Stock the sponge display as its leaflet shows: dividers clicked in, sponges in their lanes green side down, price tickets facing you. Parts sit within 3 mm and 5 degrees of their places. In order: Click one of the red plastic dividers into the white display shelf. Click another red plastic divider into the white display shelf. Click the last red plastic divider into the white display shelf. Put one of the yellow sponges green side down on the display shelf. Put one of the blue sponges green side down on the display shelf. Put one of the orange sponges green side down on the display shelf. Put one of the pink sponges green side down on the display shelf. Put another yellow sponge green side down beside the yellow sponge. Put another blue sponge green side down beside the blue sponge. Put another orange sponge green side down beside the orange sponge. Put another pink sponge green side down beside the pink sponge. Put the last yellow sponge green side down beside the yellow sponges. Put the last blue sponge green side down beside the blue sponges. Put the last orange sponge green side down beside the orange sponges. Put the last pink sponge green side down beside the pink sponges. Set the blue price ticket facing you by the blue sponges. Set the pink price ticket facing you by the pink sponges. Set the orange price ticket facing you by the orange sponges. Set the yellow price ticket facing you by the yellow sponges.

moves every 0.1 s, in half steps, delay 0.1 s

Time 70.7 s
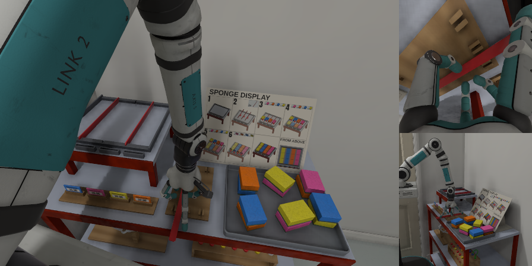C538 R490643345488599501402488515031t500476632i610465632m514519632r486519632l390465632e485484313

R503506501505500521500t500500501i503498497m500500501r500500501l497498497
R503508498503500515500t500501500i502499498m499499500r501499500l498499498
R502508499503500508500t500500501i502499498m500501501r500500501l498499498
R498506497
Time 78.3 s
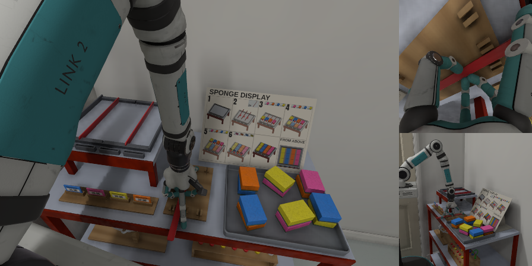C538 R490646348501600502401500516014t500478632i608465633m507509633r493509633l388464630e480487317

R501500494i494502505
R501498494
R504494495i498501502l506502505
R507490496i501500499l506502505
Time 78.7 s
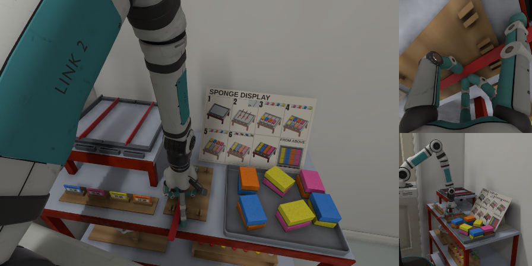C538 R490646348501600501401500516013t500478633i603467638m507509633r493509633l389464631e480486317

R509486499l506502505
R508484504l506502505
R507486510l506502504
R507492514l503501502
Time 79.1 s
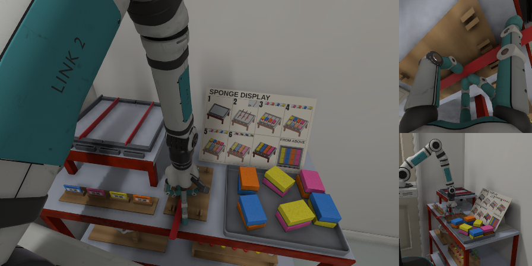C538 R491643349500600500401500516013t500478633i600468640m507509633r493509633l396466637e481485315

R508496516
R510498518l502501501
R510500518
R508500519
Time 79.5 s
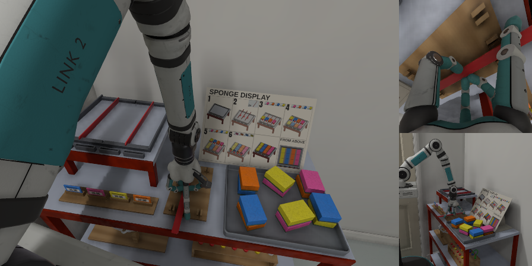C538 R493643353500600500401500516013t500478633i600468640m507509633r493509633l400468640e481486316

R507500514l503501502
R506498513
R506500508
R503502505
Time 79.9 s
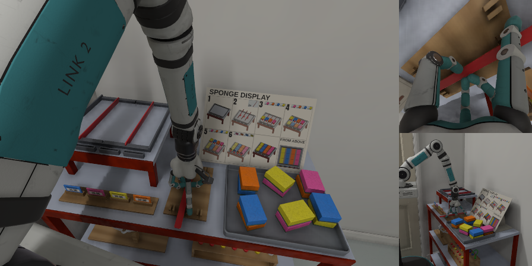C538 R494643356500600500401500516013t500478633i600468640m507509633r493509633l403469641e481487317

hold
hold
R501500497
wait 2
R499500498
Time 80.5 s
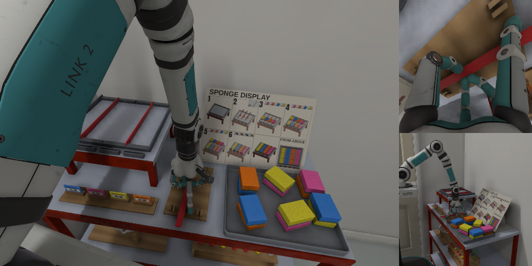C538 R495644357500600500401500516013t500478633i600468640m507509633r493509633l404468642e482488318

R496502498
R496504498
R499504498
hold
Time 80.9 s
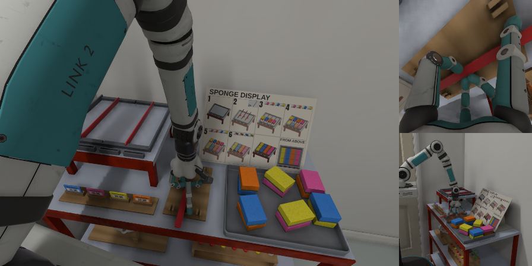C538 R494644357500600500401500516013t500478633i600467640m507509633r493509633l404468642e481488318

Rt500503498i502499499m498498498r502497498
R501502497t500501499i501500499m499499499r501499499
R501504497t500499500i500501500m500501500r500501500
Ri499500500m501501500r499501500
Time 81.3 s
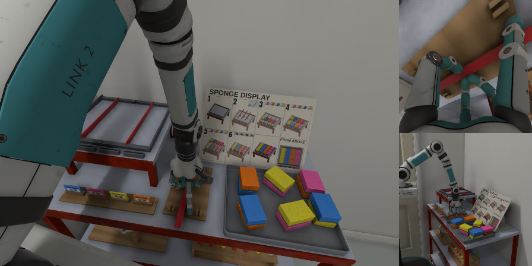C538 R494645357500600500401500516014t500478632i601467639m507510633r493510633l404468642e481488318

Rt500498501
Rt500498501i504499497m501501500r499501500
Rt500496501i501500500m502503500r498503500
Rt500492501i504499498m506508500r494508500l495499497
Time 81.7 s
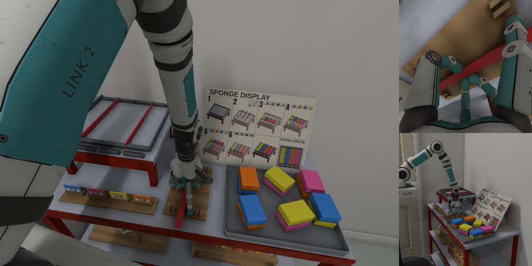C538 R494645357500600500401500516017t500477632i602467638m508511633r492511633l403468641e481488318

Rt500494500i506498496m507510500r493510500l494498496
Rt500497500i507498494m505507500r495507500l487496490
Rt500501500i507498493r497504500l487496489
R500500500t500502500i506498495l490497492
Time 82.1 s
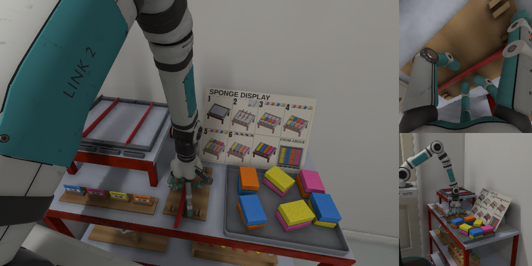C538 R494645357500600500401500516035t500471633i608465633m514520633r486520633l392465634e482489318

Rt500503500
R501502497t500503500i503499498
R502504496t500503500
R503504498
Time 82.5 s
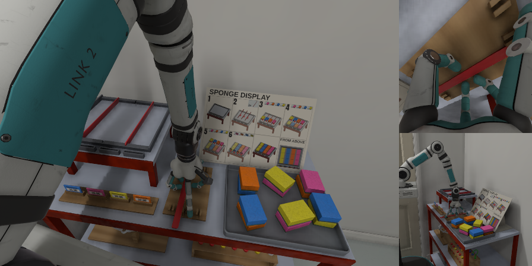C538 R494646357500600500401500516034t500474633i613463629m514520633r485520633l387463629e482489319

hold
R502502499
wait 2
R498500497m500501501
R495500496
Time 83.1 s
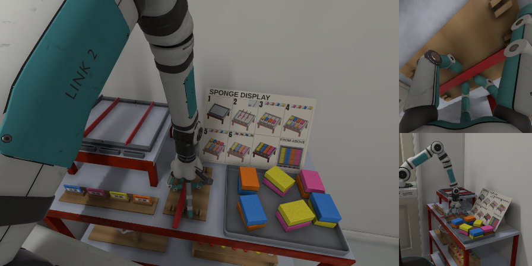C538 R494646357500600500401500516033t500475633i612464630m515520632r485520632l387463629e482489319

R494500494
R494498494
R497498495
R499502496
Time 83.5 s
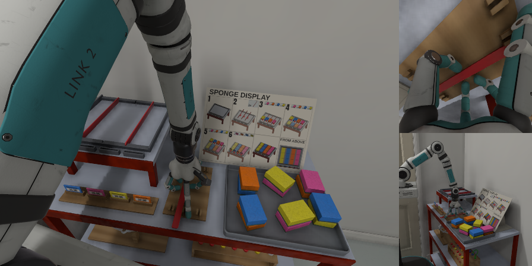C538 R493646356500600500401500516033t500475633i612464630m515520633r485520633l387463629e481489319

R501502497
hold
Rt500502500m499498500r501499500
Rt500505500m497496500r503496500
hold
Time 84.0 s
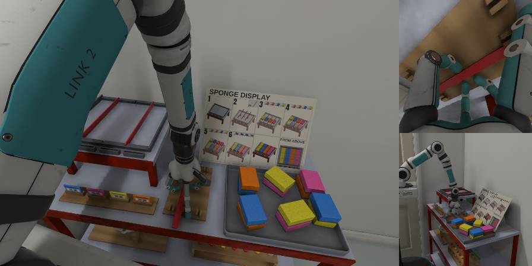C538 R493647356500600500401500516030t500477633i612464630m514519633r486519633l387463629e481489319

Rt500505500m497496500r503496500
Rt500505500m497496500r503496500
Rt500502500m499498500r501498500
Rt500502499i500500499m499498499r502498499
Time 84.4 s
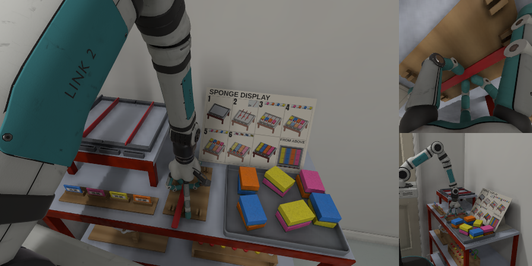C538 R493647356500600500401500516020t500483633i612464630m511515633r489515633l387463629e481489319

Rt500502498i498501502m498497498r502497498l503501503
Ri497501503l505501504
Rt500503498i497501502l505502505
Ri497501502l504501504
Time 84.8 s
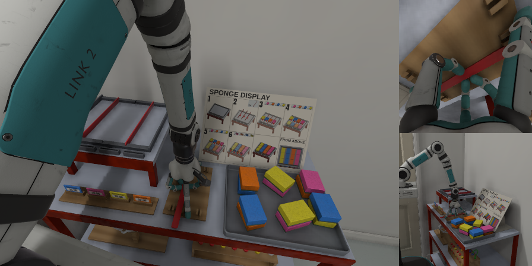C538 R493647356500600500401500516019t500483632i609465633m510514633r490515633l391464633e481489319

R502498499i497501502l505502504
R502494499i494502505m498497498l503501502
R499490498r502497498
R499488496
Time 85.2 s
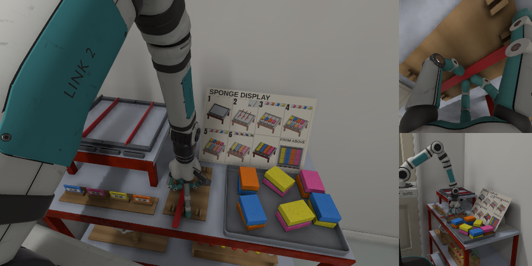C538 R493646356500600500401500516018t500483632i607465634m510514633r490515633l395466636e481489319

R501486497i497501503
R506488498t500503498l499500499
R508492497m498496497r502496497l499500499
R511496498t500504497i499501501m497496497l499500499
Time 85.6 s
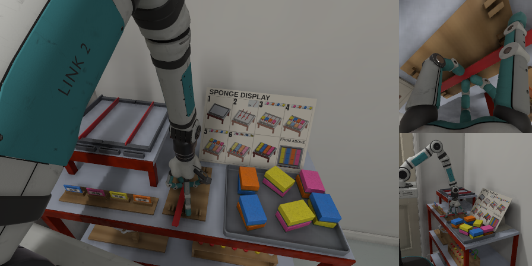C538 R493644356500600500401500516018t500483632i602467638m510514632r490514633l399467639e481487317

R512498497t500505497i499500501r503495497l499500500
R509500496l499500499
R508502497i498500501l499500499
hold
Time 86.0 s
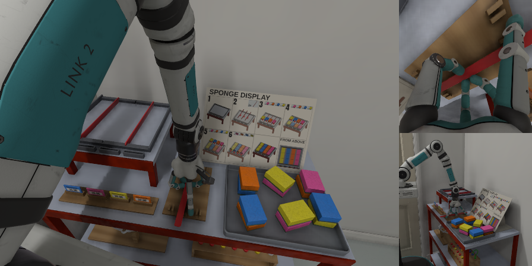C538 R495644356500600500401500516017t500483633i601467639m510514632r490514632l400468640e482488317

Ri498501501r502496497l504501502
Ri497501502m498496498l505502503
Ri496502502l505502503
Ri496502502l505502503
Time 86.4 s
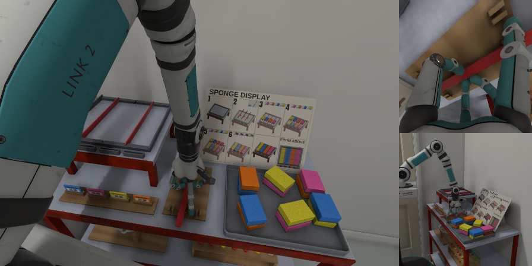C538 R495644356500600500401500516017t500483633i598468641m510514632r490514632l404469642e482488317

R501500497500498500500
Rt500506496i496501502
R499502498500498500500i495501502
hold
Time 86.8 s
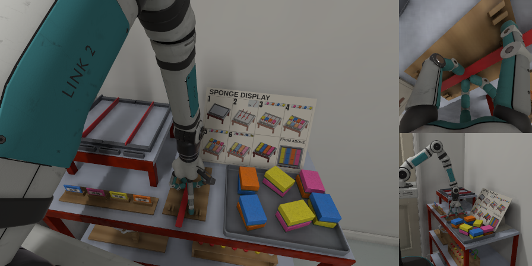C538 R495644356500600500401500515017t500483633i593470643m510514632r490514632l407470643e482488318

hold
Rt500504497m499497498r501497498
Rt500501499i500500501m500499499r500499499l501500500
Rt500499500i501500500m500501500r500501500l501500500
Rl500501500
R501502497t500499500m501501500r499501500l500501500
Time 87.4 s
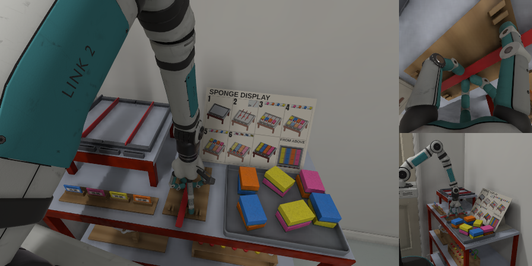C538 R495644356500600500401500514018t500483633i593470644m510514632r490514632l407469643e482488318

Rt500498500m501501500r499501500
hold
Rl501501501
hold
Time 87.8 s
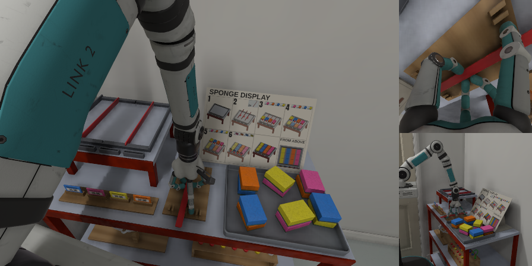C538 R495644356500600500401500514021t500481633i593470643m510515632r489515632l406469643e482488318

Ri499500500
hold
hold
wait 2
R503504498
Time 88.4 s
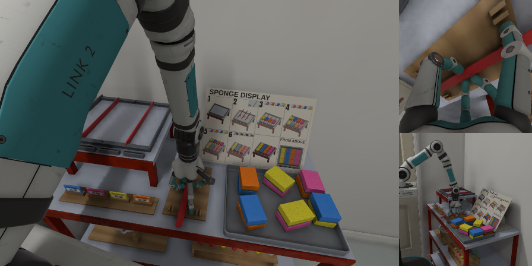C538 R495644356500600500401500514021t500480633i593470643m511515632r489515632l406469643e482488318

hold
R503506498l502501501
R501508497
R501508497
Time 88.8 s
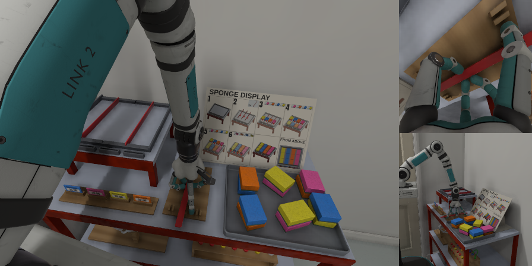C538 R496645356501600500401501515021t500480633i594470643m511515632r489515632l406470643e482488318

R501510497i498500501l502500502
R502512496
Ri497500502
Rl504501502
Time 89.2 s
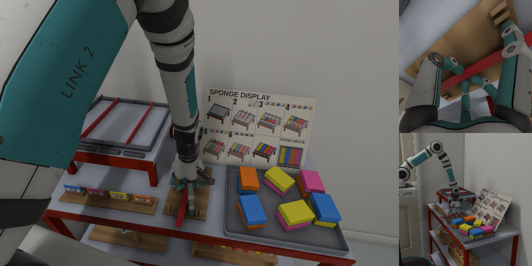C538 R496645356501600500401501514021t500480633i594470642m511515632r489515632l406470644e482488318

Ri497500502l506501503
hold
Ri496500502l504500502
hold
R502508496i495500502l504500501
R502504496
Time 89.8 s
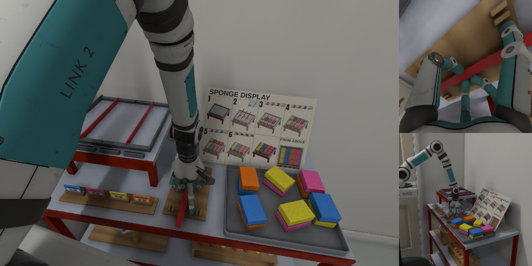C538 R496645356502600500401502514021t500480633i594470643m511515632r489515632l406470644e482488318

R502502496i495499502l503500501
R501500497t500498500m501502500r499501500l502499501
Rt500495500i501497499m503504500r497504500l498498498
Rt500494500i505496497m504506500r496506500l496497497
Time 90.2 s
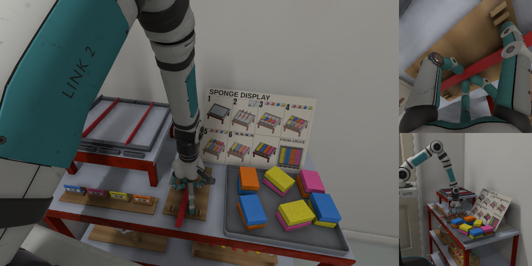C538 R496644356501600500401501514022t500480633i593470643m511515632r489515632l406470643e482488318

Ri515494490l487495491
R502500496501502502500i516495489l488495491
R503496498i513497490l485496488
R502492499i508499494m501500500l491498492
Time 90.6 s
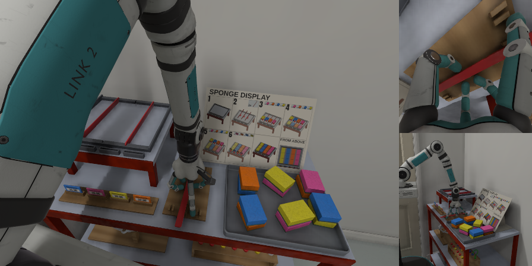C538 R496645356500600500401500515034t500474633i604464636m514521632r485521632l396465637e483488318

R502490499l494499495
R503492498
R505494497
R505496497
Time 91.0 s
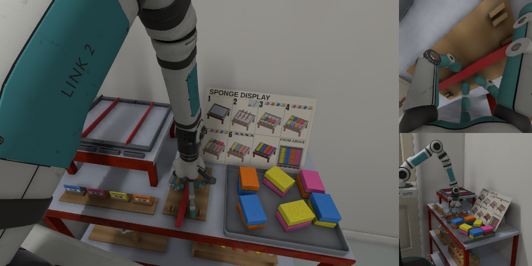C538 R496643356500600500401500515035t500474633i613463629m515521632r485521632l387463629e483487317

hold
hold
hold
R502500499t500504500m498497500r502497500
R503500498t500505500m497496500r503496500
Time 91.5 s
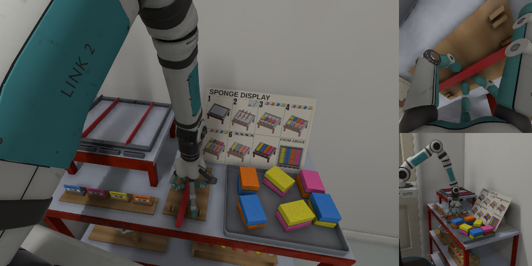C538 R497643355500600500401500515034t500475633i612463630m515520632r485521632l387463629e483487317

R503500498t500505500
R503500498t500501500m499499500r500499500
R501502497t500503498i499501501m498498499r501498499l502501502
R501504497t500500499i500500499m499500500r500499500l500500501
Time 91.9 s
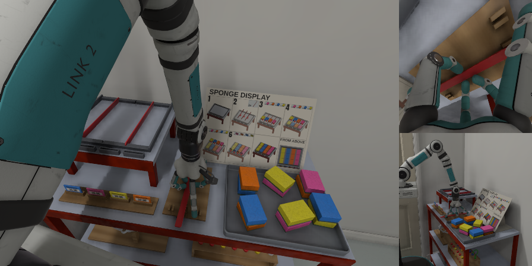C538 R497643355500600500401500515027t500479633i612463630m513517632r487518632l387463629e483487317

R499504498t500502499i499500500m499498499r501498499l501501501
R499502498t500503498i496501503m498497498r502497498l504502504
R499502498t500505498i495502505m498496498r503497498l506502505
R499504498t500504498i494502505r503497498l506502505
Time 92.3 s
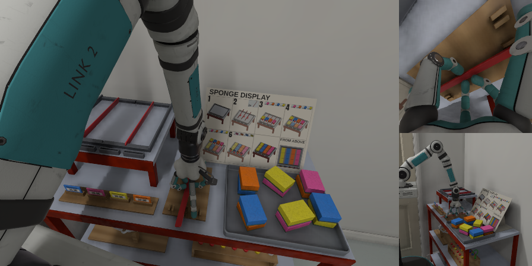C538 R497644355500600500401500515021t500482631i610464631m511515631r489515631l390464631e483488317

R497504499t500497502i504499497m501502502r499502502l496499497
R499506498t500496503m502503503r498503503
R499506498m502504504r497504504
R501504497r498502502
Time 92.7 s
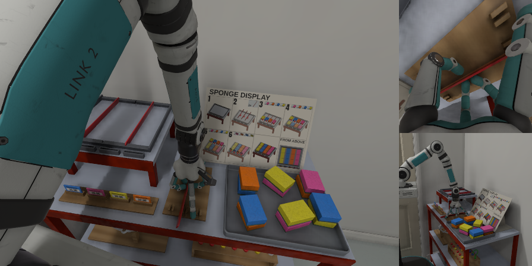C538 R496645355500600500401500515022t500481632i612464630m511516632r489516632l388464630e483489318

R499502498r500500501
R501502497m500500499r500499500
hold
hold
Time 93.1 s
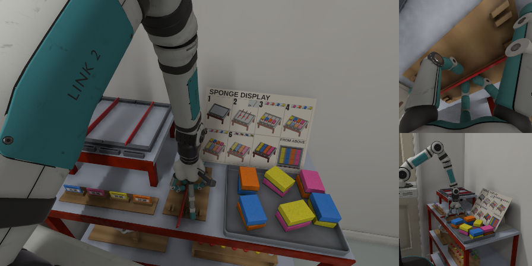C538 R496646355500600500401500515024t500480633i613463629m512517633r488516633l388464630e483489318

hold
hold
hold
hold
hold
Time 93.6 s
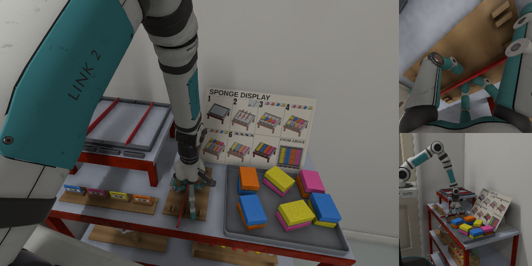C538 R496646355500600500401500515024t500480633i613463629m512516632r488516633l388464630e483489318

hold
hold
hold
hold
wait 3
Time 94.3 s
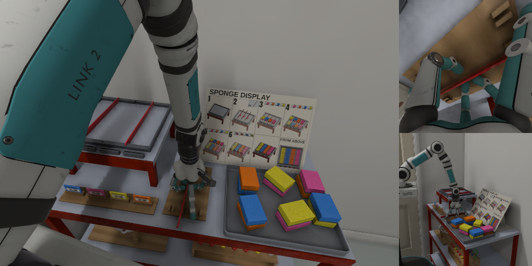C538 R496646355500600500401500515024t500480633i613463629m512516632r488516633l388464630e483489318

hold
hold
hold
hold
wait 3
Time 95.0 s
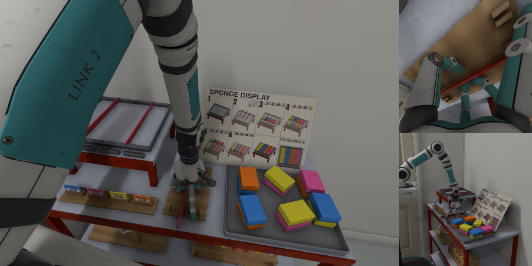C538 R496646355500600500401500515024t500480633i613463629m512516632r488516633l388464630e483489318

hold
hold
hold
hold
hold
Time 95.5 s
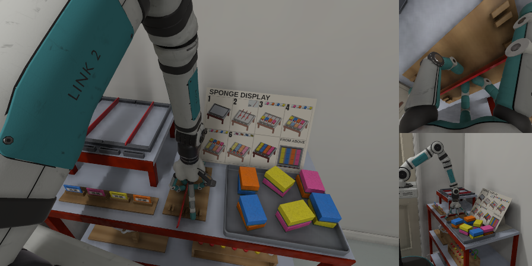C538 R496646355500600500401500515024t500480633i613463629m512516632r488516633l388464630e483489318

hold
hold
hold
hold
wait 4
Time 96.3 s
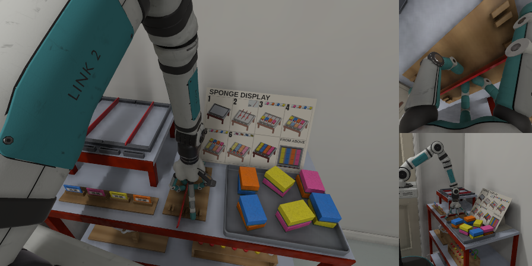C538 R496646355500600500401500515024t500480633i613463629m512516632r488516633l388464630e483489318

hold
hold
hold
hold
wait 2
